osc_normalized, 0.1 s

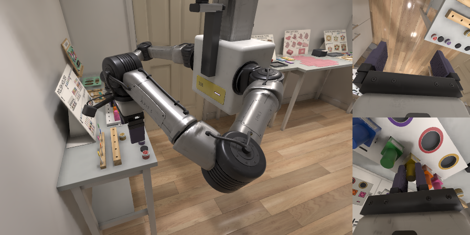R 450 -435 66, 0 0 -100, -68 73 0, 19. L 494 165 285, 0 0 -100, 0 -100 0, 94. Base. Camera 590 616 601, -40 -74 -53, -88 47 0

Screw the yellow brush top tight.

[0.006, -0.001, -0.003, -0.001, 0.000, -0.328, 0.76, 0.000, 0.000, 0.000, 0.000, 0.000, 0.000, -1.00, 0.000, 0.000, 0.000]
